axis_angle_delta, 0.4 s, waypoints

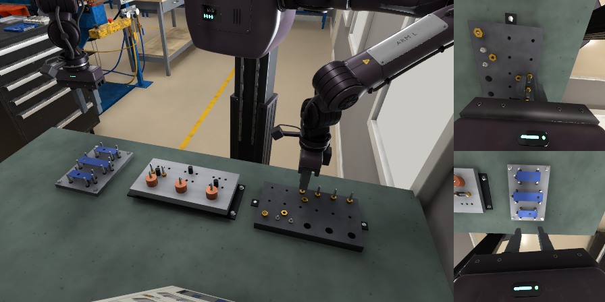R 403 -282 183, 0 0 -100, 34 -94 0, 34. L 273 318 65, 0 0 -100, -97 -23 0, 16. Base. Camera 824 395 571, -69 -38 -61, -49 87 0

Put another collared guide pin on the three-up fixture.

right position: 0.0 0.0 0.0
left position: -0.1 -0.2 -1.9; rotation: 0.26 -0.88 0.40 0.2
base: 0.0 0.0 0.0
